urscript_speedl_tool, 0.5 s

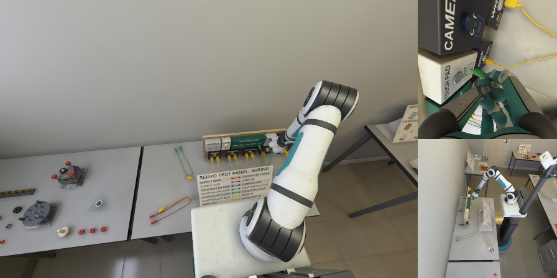R 405 895 586, -2 94 34, -51 28 -81, 18, tips 0 33 86, 7 -2 144, -5 -10 125, -4 5 144, 18 6 101. Base. Camera 1875, 0 80 60, 100 0 0

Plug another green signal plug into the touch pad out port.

speedl(in_tool([-0.004, -0.005, 0.001, 0.00, 0.00, 0.00]), a=5)
rq_move(218)
set_thumb([0.000, 0.000, 0.000])
set_index([0.000, 0.000, 0.000])
set_middle([0.000, 0.000, 0.000])
set_ring([0.000, 0.000, 0.000])
set_little([0.000, 0.000, 0.000])
set_base([0.000, 0.000, 0.000])
